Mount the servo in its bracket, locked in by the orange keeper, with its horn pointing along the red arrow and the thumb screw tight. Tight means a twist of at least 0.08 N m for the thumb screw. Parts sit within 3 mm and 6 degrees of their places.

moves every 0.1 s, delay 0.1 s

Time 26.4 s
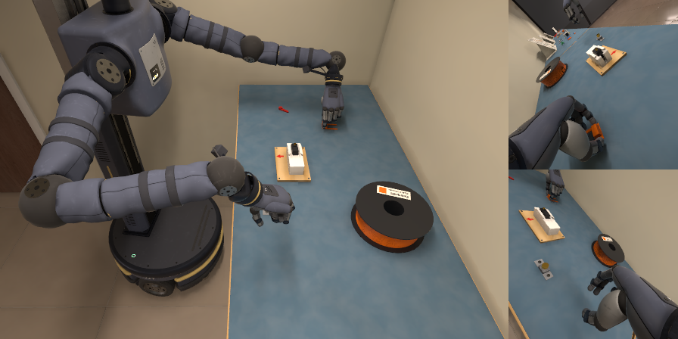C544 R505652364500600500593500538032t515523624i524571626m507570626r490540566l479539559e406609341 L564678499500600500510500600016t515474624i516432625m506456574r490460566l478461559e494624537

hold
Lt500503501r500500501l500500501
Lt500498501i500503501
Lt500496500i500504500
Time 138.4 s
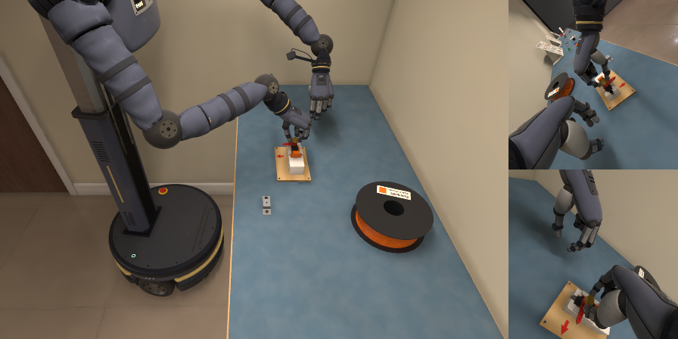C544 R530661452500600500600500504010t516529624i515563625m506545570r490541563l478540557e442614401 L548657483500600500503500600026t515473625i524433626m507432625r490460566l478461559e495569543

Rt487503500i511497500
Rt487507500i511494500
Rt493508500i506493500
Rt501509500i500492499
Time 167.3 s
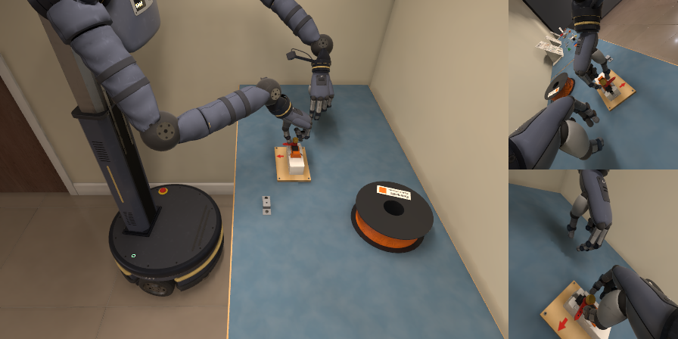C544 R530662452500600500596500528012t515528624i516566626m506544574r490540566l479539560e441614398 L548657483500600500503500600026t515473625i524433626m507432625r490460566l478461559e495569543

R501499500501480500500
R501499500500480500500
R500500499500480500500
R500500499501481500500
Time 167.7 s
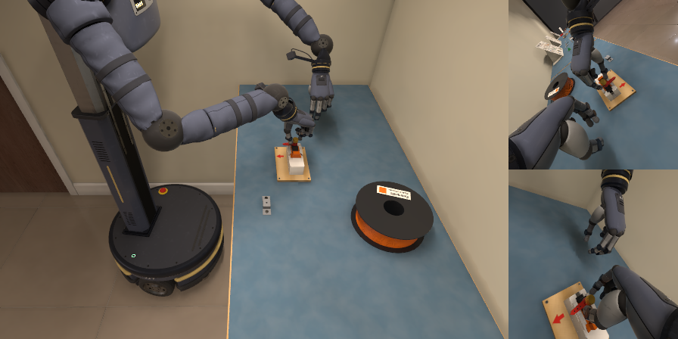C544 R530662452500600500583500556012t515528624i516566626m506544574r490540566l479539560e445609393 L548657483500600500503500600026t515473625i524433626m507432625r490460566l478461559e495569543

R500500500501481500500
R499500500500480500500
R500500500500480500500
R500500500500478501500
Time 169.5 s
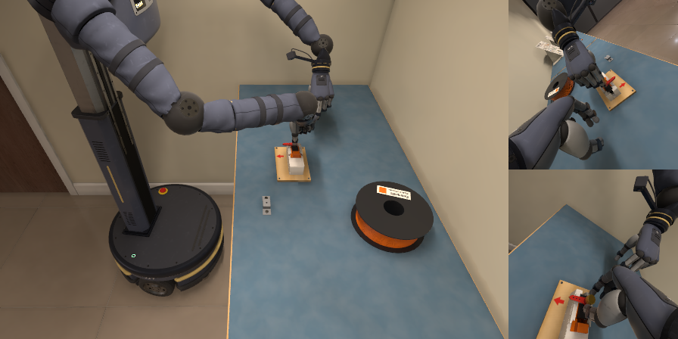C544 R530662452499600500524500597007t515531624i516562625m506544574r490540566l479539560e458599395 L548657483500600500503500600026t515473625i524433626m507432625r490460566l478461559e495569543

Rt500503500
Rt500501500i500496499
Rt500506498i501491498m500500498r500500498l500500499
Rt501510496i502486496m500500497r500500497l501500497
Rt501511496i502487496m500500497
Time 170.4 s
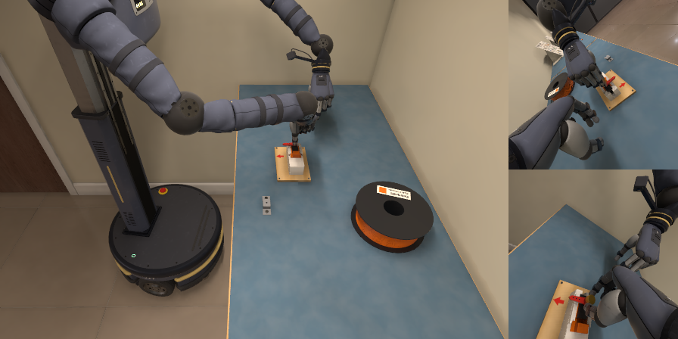C544 R530662452499600500524500597004t515533624i516560625m506544570r490540562l479540556e458599395 L548657483500600500503500600026t515473625i524433626m507432625r490460566l478461559e495569543

hold
Rm500500497r500501497l500501498
hold
Rm500500497r500501498l500501498
hold
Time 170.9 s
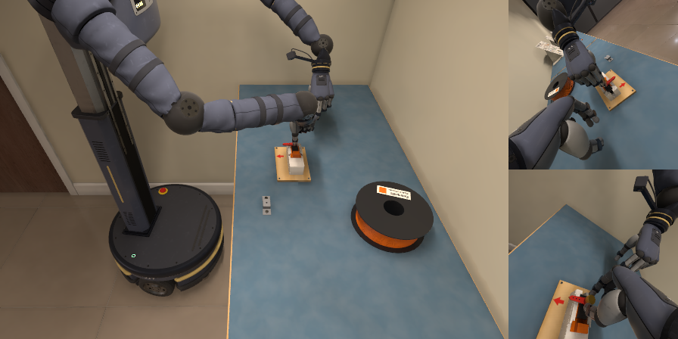C544 R530662452499600500524500597004t515533624i516560625m507544565r490541558l479541553e458599395 L548657483500600500503500600026t515473625i524433626m507432625r490460566l478461559e495569543

hold
Rm500501499r499501499l500501499
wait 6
R500500500500504500500
R499500500500516500500
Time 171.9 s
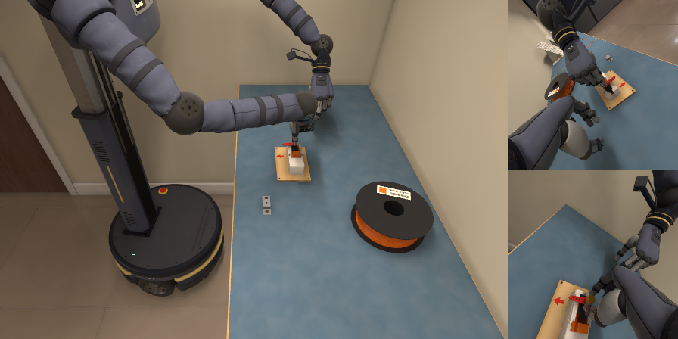C544 R530662452499600500524500597005t515533624i516560625m507545563r490542556l478542551e458599395 L548657483500600500503500600026t515473625i524433626m507432625r490460566l478461559e495569543

R499500499500526500500
R499500499500530500500
R500500499500528499500
R500500499500524499500
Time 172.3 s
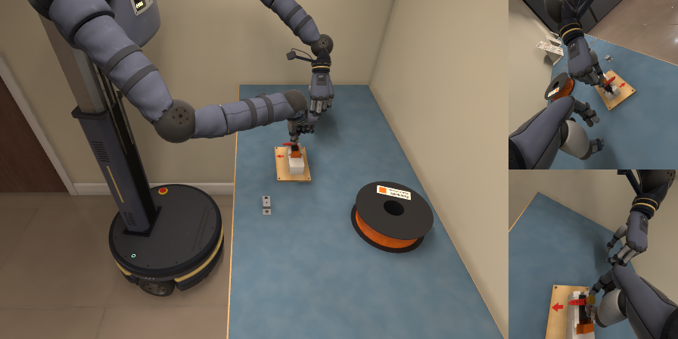C544 R530662452499600500554500584005t512533624i516560625m507545563r490542556l478542551e452602391 L548657483500600500503500600026t515473625i524433626m507432625r490460566l478461559e495569543

R500500499500522500500t507511497r500501500
R500500500500521500500
R500500500500493500500
R499500500t509512497i501489496
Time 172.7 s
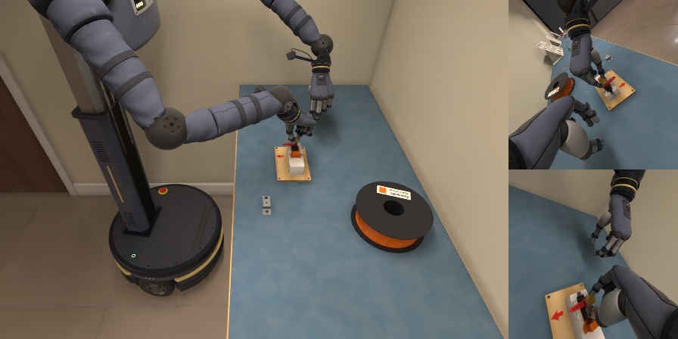C544 R530662452500600501579500562005t511533624i517560625m507545563r490543556l478542551e447606390 L548657483500600500503500600026t515473625i524433626m507432625r490460566l478461559e495569543

hold
R499500501500500500500
hold
Rt503507498i500493498
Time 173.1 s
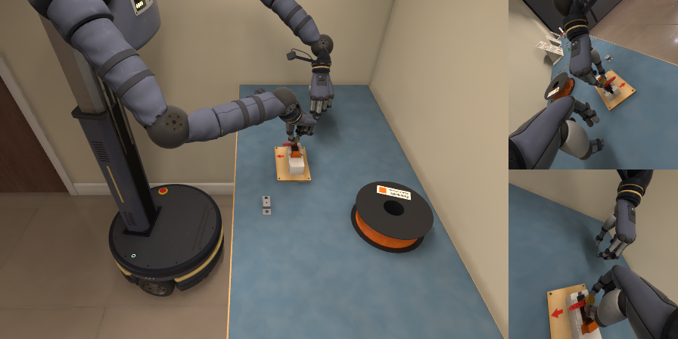C544 R530662452500600501570500572005t514533624i516560625m507545563r490543556l478542551e449604389 L548657483500600500503500600026t515473625i524433626m507432625r490460566l478461559e495569543

Rt500501500i500499500
R500500500t500499500i500501500
Rt500498500i500502500
Rt501497500i500503500
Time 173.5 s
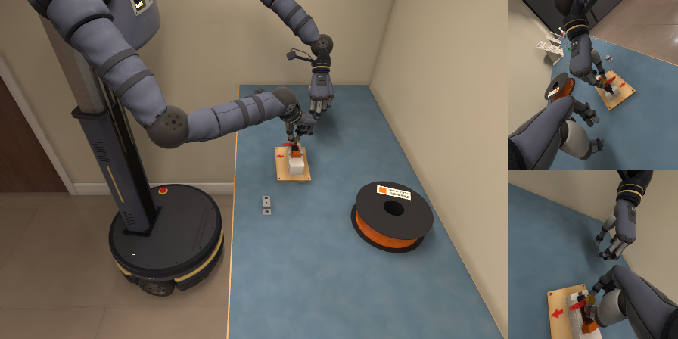C544 R530662452500600501570500572007t513532624i516561626m507545563r490543556l478542551e449604389 L548657483500600500503500600026t515473625i524433626m507432625r490460566l478461559e495569543

hold
hold
Rt500499500i499501500m500498503r500499502l500499503
Ri499501500m500498507r500498506
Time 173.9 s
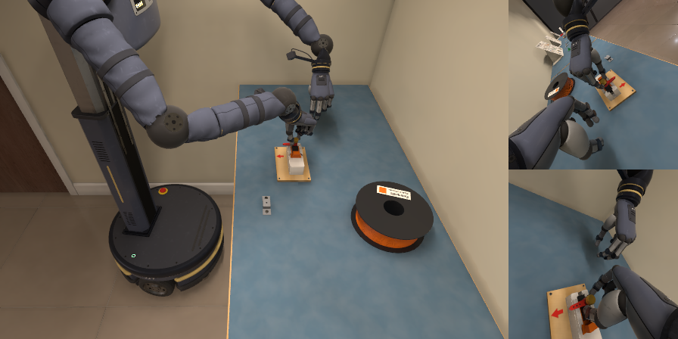C544 R530662452500600501570500572011t514529624i516564626m507545563r490543556l478542551e449604389 L548657483500600500503500600026t515473625i524433626m507432625r490460566l478461559e495569543

Rt501499500m500501506r500499505l501498506
Ri500501500m500500505l500499503
Rm500500505r500500502l500500503
Rr500500502l500500502
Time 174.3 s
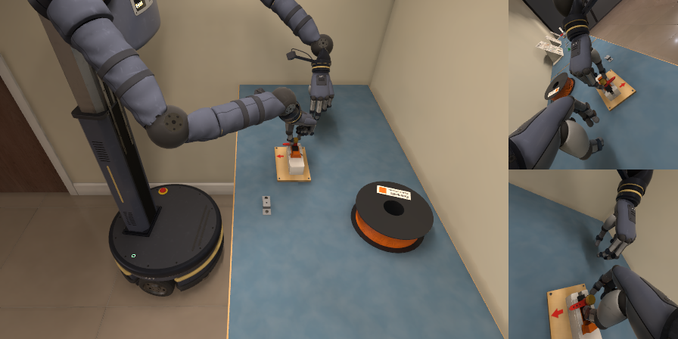C544 R530662452500600501570500572012t515528624i515566626m507544570r490541562l478540556e449604389 L548657483500600500503500600026t515473625i524433626m507432625r490460566l478461559e495569543

Rr500500502
Rm499500501r500500502
Rl500500501
Rr500500501
Rr500499501
Rl501499501
Rr500499501
R500500500500499500500
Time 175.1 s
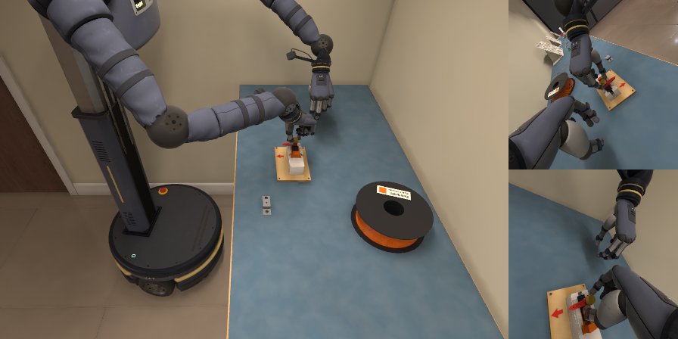C544 R530662452500600501570500572012t515528624i515566626m506543574r490540566l479539559e449604389 L548657483500600500503500600026t515473625i524433626m507432625r490460566l478461559e495569543

hold
R500499500500498500500
hold
R500500500500499500500
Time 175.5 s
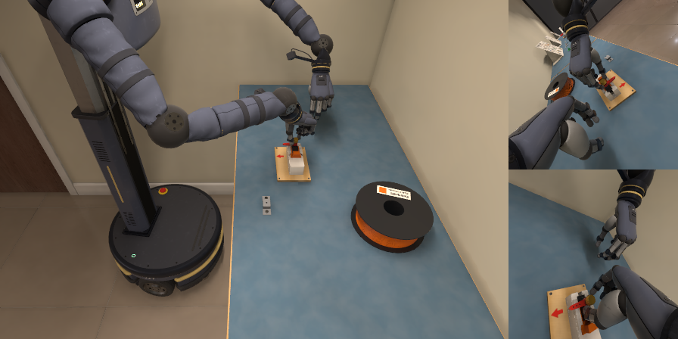C544 R530661452500600501568500573012t515528624i515566626m506543574r490540566l479539560e450604389 L548657483500600500503500600026t515473625i524433626m507432625r490460566l478461559e495569543

hold
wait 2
R499500499
hold
hold
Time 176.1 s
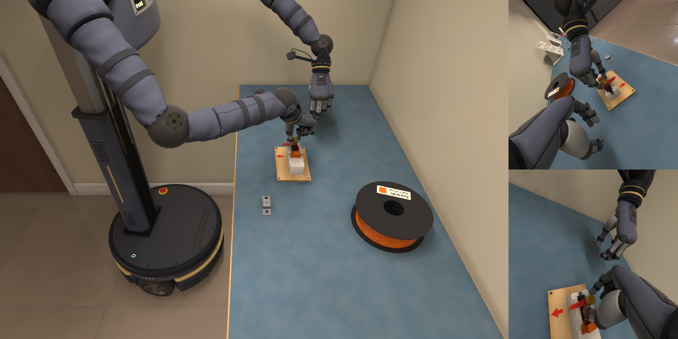C544 R530662452500600501568500574012t515528624i515566626m506543574r490540566l479539560e450604389 L548657483500600500503500600026t515473625i524433626m507432625r490460566l478461559e495569543

hold
Rt500504500i500494500
hold
Rt500504500i500494499
Rt500504500i500498499
R500500500
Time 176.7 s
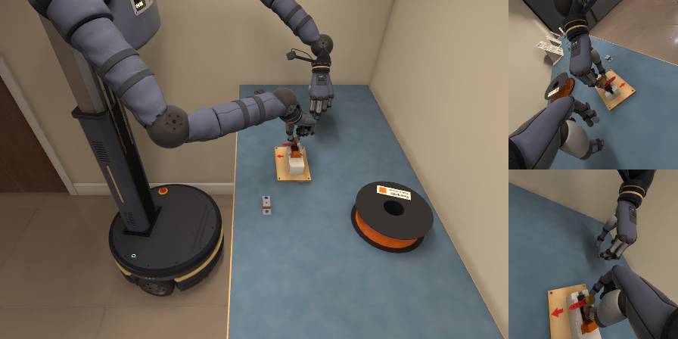C544 R530662452500600501568500574006t515531624i515562626m506543574r490540566l479539560e450604389 L548657483500600500503500600026t515473625i524433626m507432625r490460566l478461559e495569543

Rt500502499i501495499
Rt501507498i502490498m500500498r500501498l500500498
Rt501511496i502485495m500500497r500500497
Rm500500497r500500497l501500497
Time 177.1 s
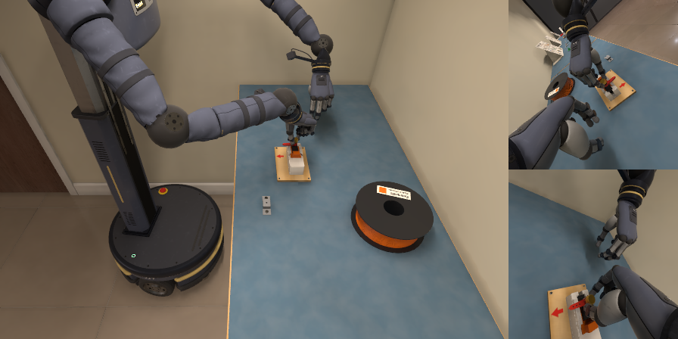C544 R530662452500600501568500574005t515532624i516561626m506543573r490540566l479539559e450604389 L548657483500600500503500600026t515473625i524433626m507432625r490460566l478461559e495569543

Rt501512496i502486495m500500497r500500497
Ri502487496m500500497r500500497l501501497
Rm500500497r500500497
Rm500500497r500500497l500500498
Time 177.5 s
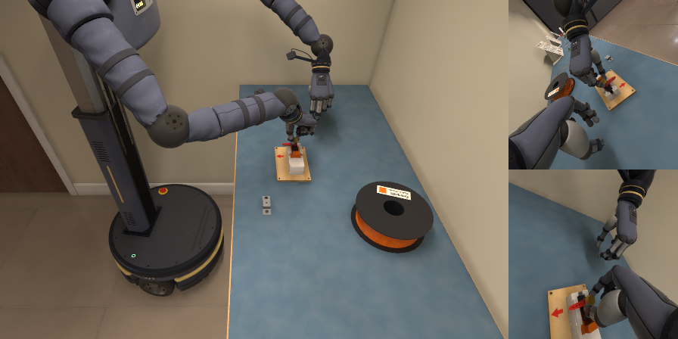C544 R530662452500600501568500574004t515532624i516559625m506544570r490540562l479539556e450604389 L548657483500600500503500600026t515473625i524433626m507432625r490460566l478461559e495569543

Rm500500497r500501497l500500498
hold
Rm500500497r500501498l500501498
hold
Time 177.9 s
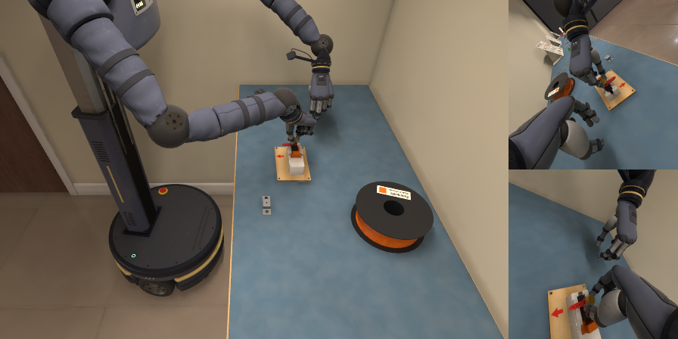C544 R530662452500600501568499574004t515532624i516560625m506544566r490541558l479540553e450604389 L548657483500600500503500600026t515473625i524433626m507432625r490460566l478461559e495569543

hold
Rm500501498r500501499l500501499
hold
hold
Rr499501499
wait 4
R500500500500502500500
R500500500500506500500
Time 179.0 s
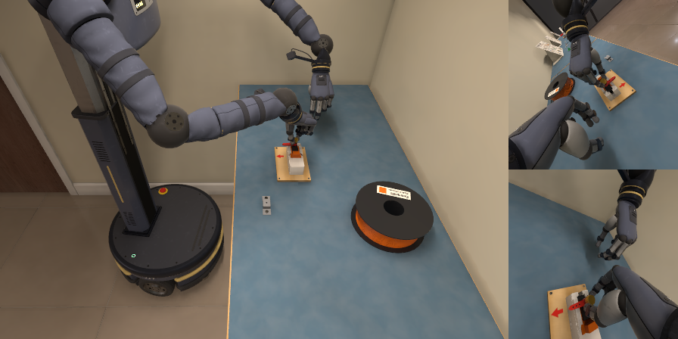C544 R530662452500600501568499574005t515532624i516560625m506545562r490543556l478541551e450604389 L548657483500600500503500600026t515473625i524433626m507432625r490460566l478461559e495569543

R499499500500509500500
R499499500500510500500
R500500499500511500500
R500500500500511500500
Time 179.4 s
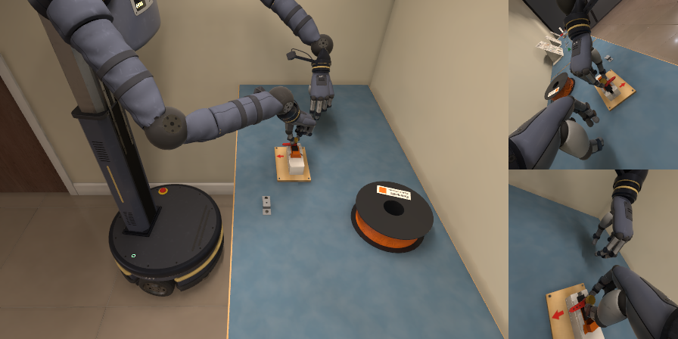C544 R530662452500600501576499565005t514533624i516560625m506545562r490543556l478541551e448605390 L548657483500600500503500600026t515473625i524433626m507432625r490460566l478461559e495569543

R499500500500511500500
R500500499500511500500
R500500500500511500500t505512497
R499500500500497500500
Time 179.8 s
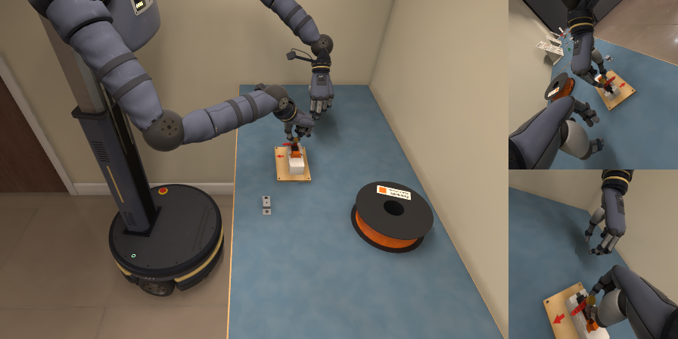C544 R530662452500600501585499552005t512533624i516560625m506545562r490543556l478541551e446608391 L548657483500600500503500600026t515473625i524433626m507432625r490460566l478461559e495569543

hold
Rt507513497
hold
hold
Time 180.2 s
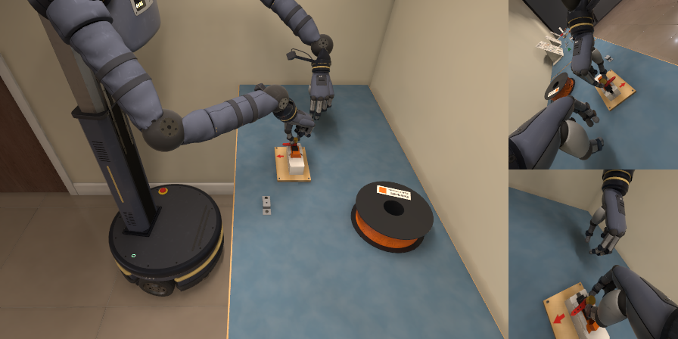C544 R530662452500600501584499554005t513532624i516559625m506545562r490543556l478541551e446607391 L548657483500600500503500600026t515473625i524433626m507432625r490460566l478461559e495569543

Rt504508498i501492498
Rt500501500i500499500
Rt500499500i500501500
Rt500497500i500502500
Rt501496500i500503500
Rt501496500i500503500
Rt500498500
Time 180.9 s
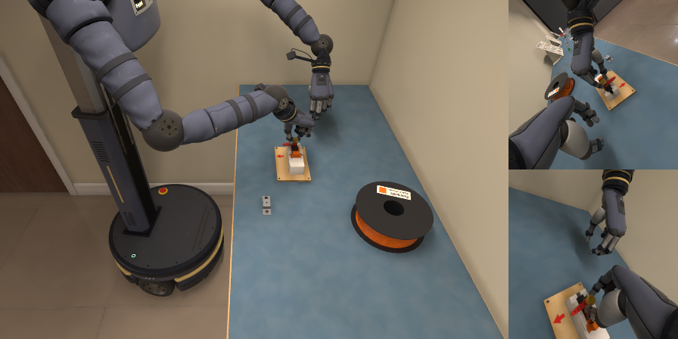C544 R530662452500600501584499554009t512529624i516563626m506545562r490543556l478541551e446607391 L548657483500600500503500600026t515473625i524433626m507432625r490460566l478461559e495569543

Ri499502500m500500501r500500501l500500501
Rt501500500i499502499m500499505r500500503l500500503
Rt502500500m500499504r500499503l500499503
Rm500499507r500498507l501498505
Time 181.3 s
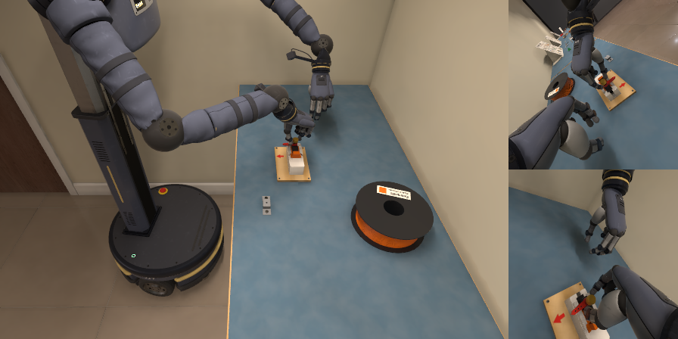C544 R530662452500600501584499554013t513527624i515566625m506544565r490542558l478541553e446607391 L548657483500600500503500600026t515473625i524433626m507432625r490460566l478461559e495569543

Rl500499503
Rm500500503r500500504l500500503
Rm500500502r500500502l500500502
Rm500500502r500500502
Rm500500502
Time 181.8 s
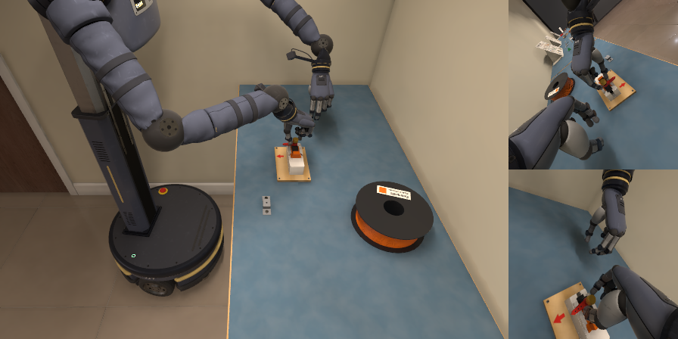C544 R530662452500600501584499554013t515527624i515567625m506543571r490541565l478540558e446607391 L548657483500600500503500600026t515473625i524433626m507432625r490460566l478461559e495569543

Rm500500502l501500501
Rm500500502
hold
Rm500501501l500499501
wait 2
R501499500499500500500
R501498500498500500500
hold
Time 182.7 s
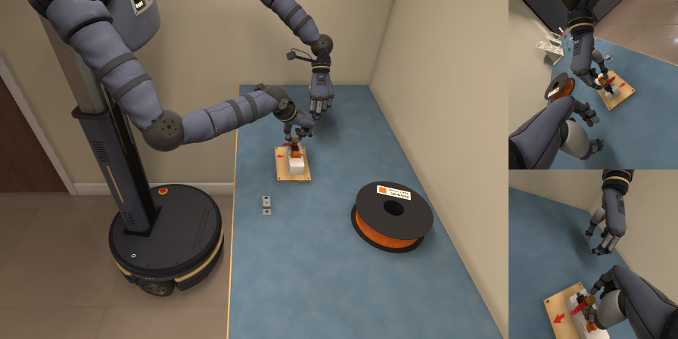C544 R530662452500600501584499554013t515527624i515567625m506543574r490541566l478539560e446607391 L548657483500600500503500600026t515473625i524433626m507432625r490460566l478461559e495569543

hold
R500499500
hold
hold
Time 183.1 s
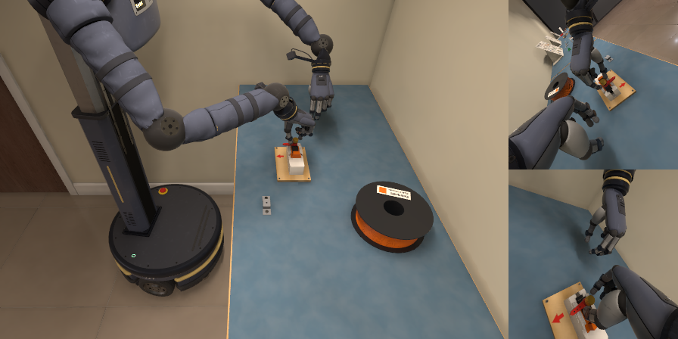C544 R530661452500600500584500554013t515527624i515567625m506543574r490541566l478539560e446607391 L548657483500600500503500600026t515473625i524433626m507432625r490460566l478461559e495569543

hold
Rt500505500i500496500
hold
Ri500496500
Rt500504500i500496500
Rt500499500i500496500
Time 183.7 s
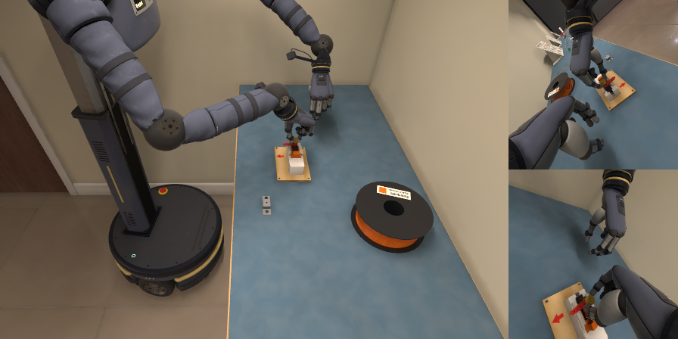C544 R530661452500600500584500554007t515532624i515563625m506544574r490541566l478539560e447607391 L548657483500600500503500600026t515473625i524433626m507432625r490460566l478461559e495569543

Rt500501500i500499500
Rt501511497i501491497m500500499r500500499l501500499
Rt502521493i503483493m500500497r500500497l501500497
Rt503526489i504477490
Rt503525490m500500497r500500497l501500497
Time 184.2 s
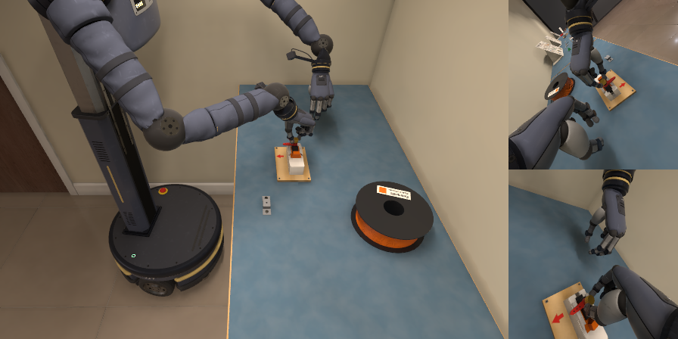C544 R530661452500600500584500554005t515533624i515561625m506544573r490540565l479539559e447607391 L548657483500600500503500600026t515473625i524433626m507432625r490460566l478461559e495569543

Rm500500497r500500497l501501497
Ri504477490m500500497
Rm500500497r500500497l500500498
Rm500500497l500500498
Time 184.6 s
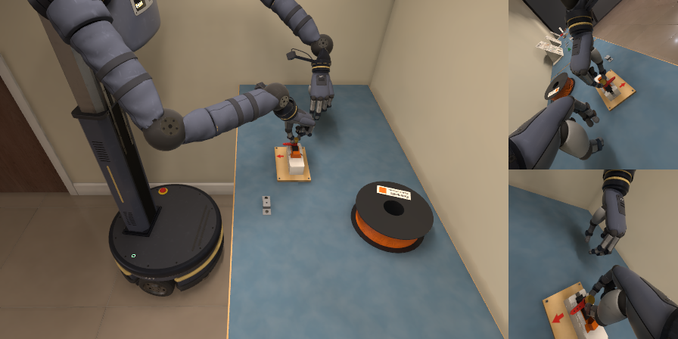C544 R530661452500600500584500554003t515534624i519560625m507544569r490540561l479540555e446607391 L548657483500600500503500600026t515473625i524433626m507432625r490460566l478461559e495569543

Rt504523491m500500497r500501497l500500498
Rt505521491i493488494m500500497l500501498
Rt505520492i495494498m500500497r500501498
Ri498493497m500501498r500501498l500501499
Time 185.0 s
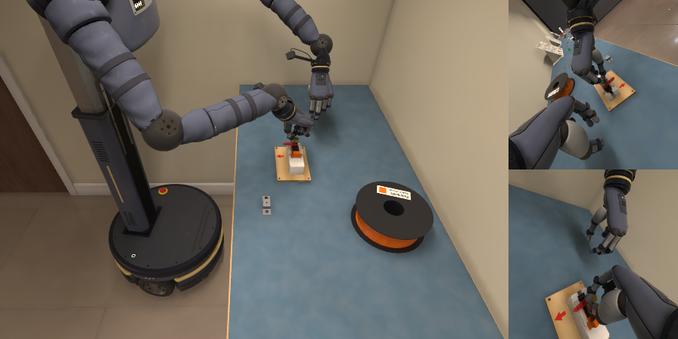C544 R529661452499600499584501554000t512540622i522546620m507544565r490541558l479540552e446607391 L548657483500600500503500600026t515473625i524433626m507432625r490460566l478461559e495569543

Rt507520492i501491496l500501499
R505498496t507521492i501491496r500501499
R500499501r500502499
R499499502t506522491i500491495l500501500
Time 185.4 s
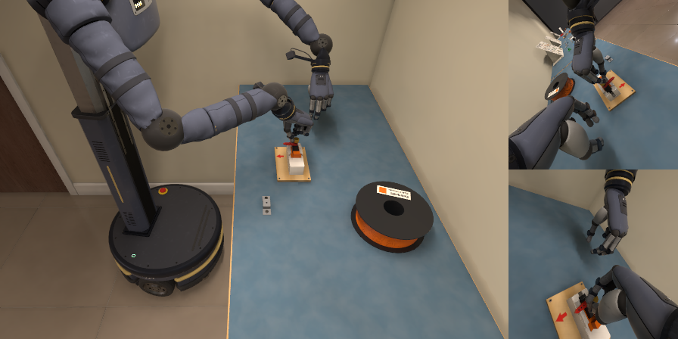C544 R529661453499600500584501554000t512540622i520545620m507545563r490542556l478541551e446607391 L548657483500600500503500600026t515473625i524433626m507432625r490460566l478461559e495569543

R499499502i500490494
Rt505496502i497510505m500499511r500497510l501497509
Ri498509505l501497509
Ri498507504
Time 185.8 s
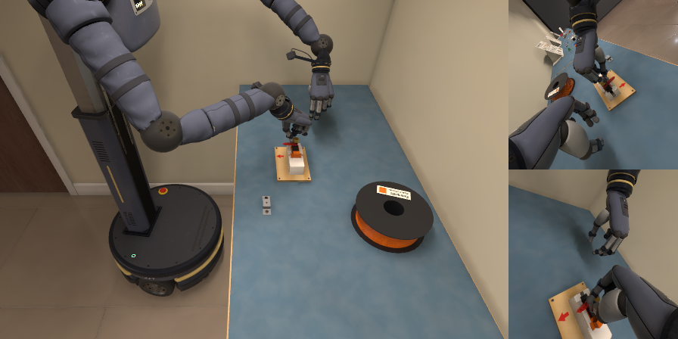C544 R528661453500600499584500554000t509541622i518545621m507544566r490542558l478541553e445608391 L548657483500600500503500600026t515473625i524433626m507432625r490460566l478461559e495569543

Rt504502500i499503502
Rt504513496i501496498m500500499r500500499l500500499
R500500500t505523492i503487493m500500497r500500497l500500497
R500500500t505527489i504482490l501500497
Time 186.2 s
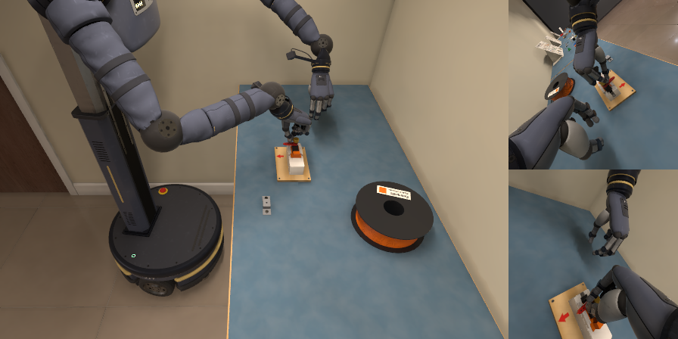C544 R528661454500600500584500554000t513538624i517548624m507544574r490540565l479539559e445608391 L548657483500600500503500600026t515473625i524433626m507432625r490460566l478461559e495569543

Rm500500497r500500497l501501497
Rm500500497r500500497l501501497
Rt506521491i503484492l500500498
Rt505509496i501496497m500500501r500500501l500500501
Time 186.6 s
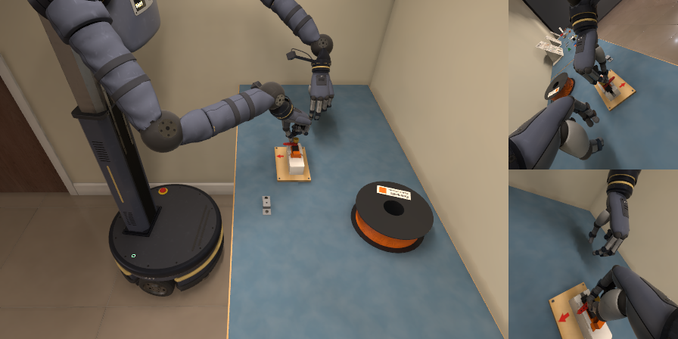C544 R527661454500600500584500554000t511541623i517548623m507544570r490540561l479540555e445608391 L548657483500600500503500600026t515473625i524433626m507432625r490460566l478461559e495569543

Rt504490500i499513501m500500504r500501504l500500504
Rt504482502i498519502m500500505r500500504l500500504
Rt503484501i498521502r500500503l500500503
Ri497519502r500500502
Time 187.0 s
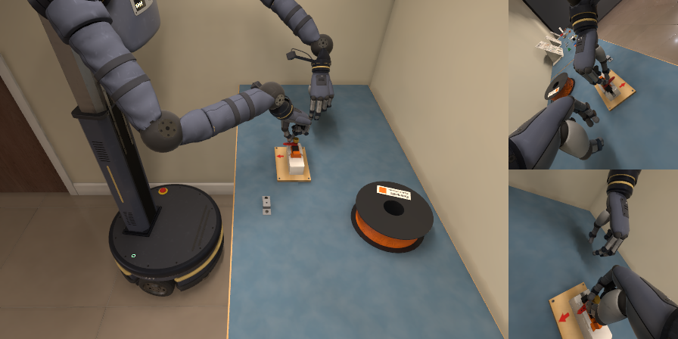C544 R527661454500600500584500554000t513537623i517552623m507544572r490541563l479540557e445608391 L548657483500600500503500600026t515473625i524433626m507432625r490460566l478461559e495569543

hold
Ri500501500
hold
hold
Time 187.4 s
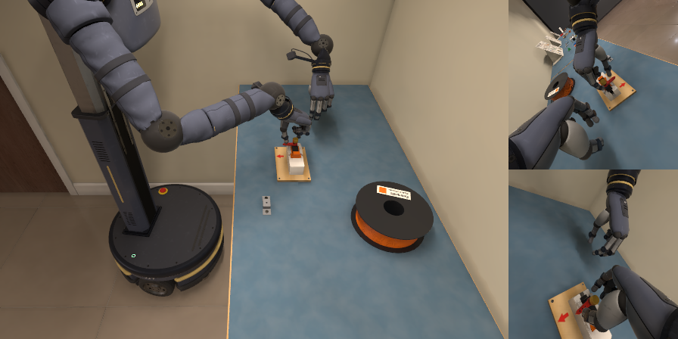C544 R528661454500600500584500554020t515524624i515573625m507544574r490541566l479540559e445608391 L548657483500600500503500600026t515473625i524433626m507432625r490460566l478461559e495569543

Ri500498500
hold
hold
R502495499
R505491498
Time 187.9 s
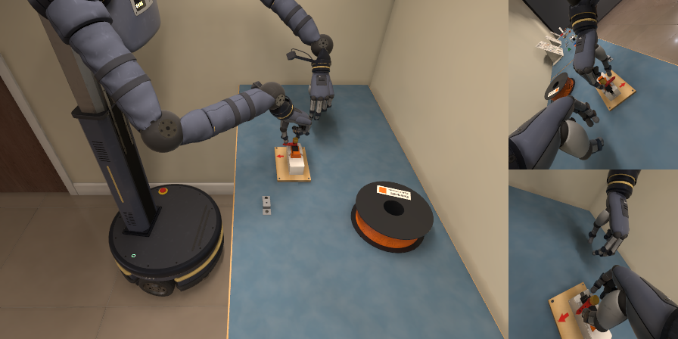C544 R528661454500600500584500554019t515523624i515570625m507544574r490541566l479540559e445608391 L548657483500600500503500600026t515473625i524433626m507432625r490460566l478461559e495569543

R507489497
R506491497
R504495498
hold
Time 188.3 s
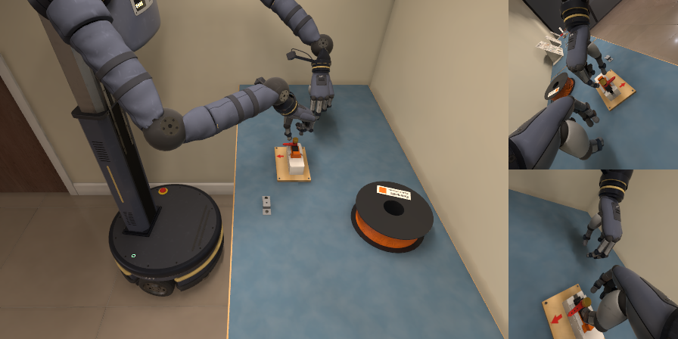C544 R530657452500600500584500554019t515523624i515570625m507544574r490541566l479540559e447606390 L548657483500600500503500600026t515473625i524433626m507432625r490460566l478461559e495569543

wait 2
Rt500499501i500502501m499500501
Rt499491502i501510502m499500511
Rt499479502i501521502m498514535
Rt500472500i504528499m498537547
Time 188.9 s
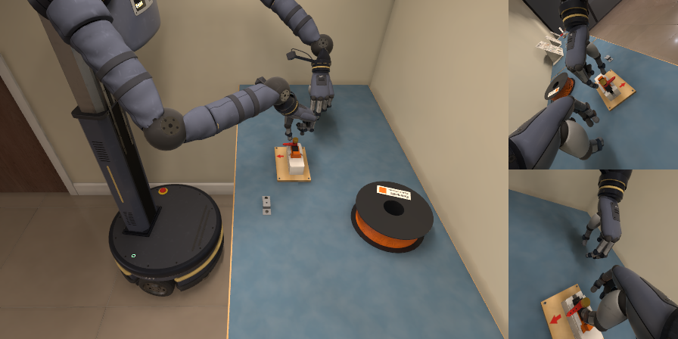C544 R530657452500600500584500554023t515521625i516574626m506543577r490541566l479540559e447606390 L548657483500600500503500600026t515473625i524433626m507432625r490460566l478461559e495569543

Rt501474497i504522497m499557537
Ri507514497m502542516
Rm502526501
Rm502512499
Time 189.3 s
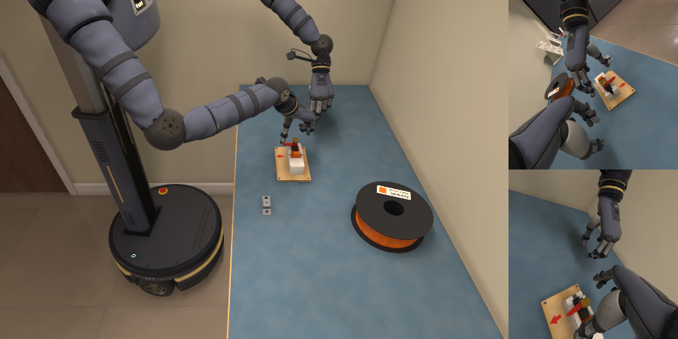C544 R530657452500600500584500554093t515490624i520602626m505595626r490541566l479540559e447606390 L548657483500600500503500600026t515473625i524433626m507432625r490460566l478461559e495569543

hold
Rt500507501i500491501m500489500
R500501499t500511501i500488501m500488500
R500502499t500515501i500488500m500489500
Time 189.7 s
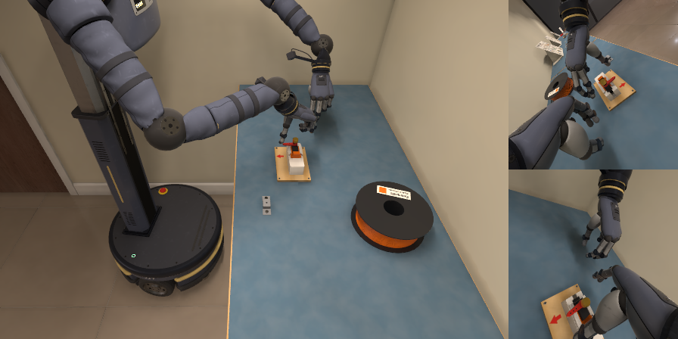C544 R530657452500600500584500554096t515490624i524603625m506603626r490541566l479540559e447606390 L548657483500600500503500600026t515473625i524433626m507432625r490460566l478461559e495569543

R500504500t500512500i500491499m500488500
R500505500t499512500i500490500m500488500
R500506500t499513500i500488500m500488500
R500506500t500512500i500488500m500488500
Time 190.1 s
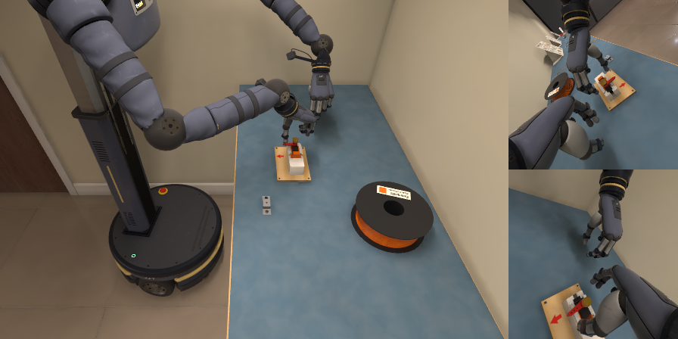C544 R531658452500600500584500554065t515507624i523587625m506585626r490541566l479540559e447607391 L548657483500600500503500600026t515473625i524433626m507432625r490460566l478461559e495569543

R500505501t500510500i500488500m500488500
R500504501t500509500i500489500m500489500
R499504500t500509500i500495500m500494500
Rt500503500i500496500m500497500
